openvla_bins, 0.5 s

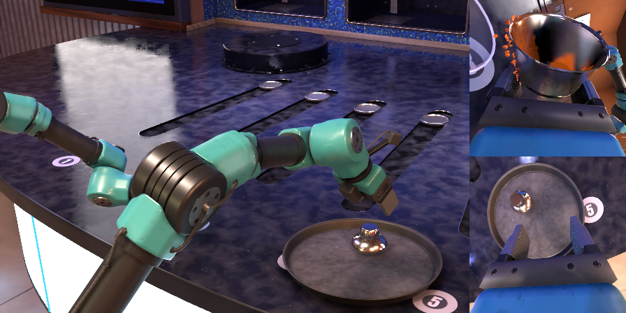R 286 87 1400, 50 60 63, 61 27 -74, 68. L -131 94 1668, 99 9 -11, -4 -59 -80, 79. Camera 823, -5 -92 -38

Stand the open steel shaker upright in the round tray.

128 128 128 128 128 128 184 185 128 78 199 137 131 176
